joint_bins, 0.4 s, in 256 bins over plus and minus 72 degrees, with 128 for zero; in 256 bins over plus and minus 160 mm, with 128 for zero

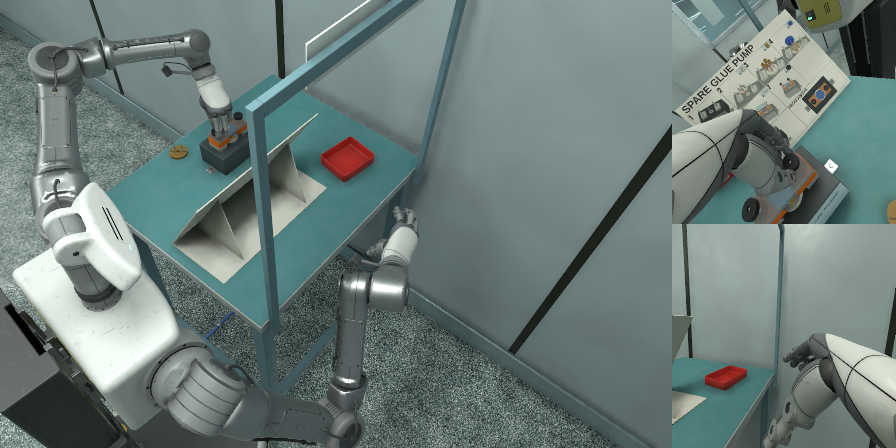R joints 27 24 -3 130 38 -74 41, 646 -168 163, 34 63 -70, 90 2 45, 104, tips 9 -10 133, 25 112 135, 7 113 135, -11 113 131. L joints 91 83 -90 87 144 -78 -85, 590 406 132, 2 -1 -100, 17 98 0, 13, tips 16 -34 134, 25 -70 136, 6 -57 133, -11 -46 60. Torso joints 640. Base. Camera -19 -591 1220, 45 39 -80, 70 -71 5

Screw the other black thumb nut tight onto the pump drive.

128 128 128 128 128 128 128 255 128 128 128 128 128 128 128 128 128 128 128 128 127 127 129 126 128 129 127 0 129 128 128 129 127 129 127 133 126 128 128 128 128 128 128 128
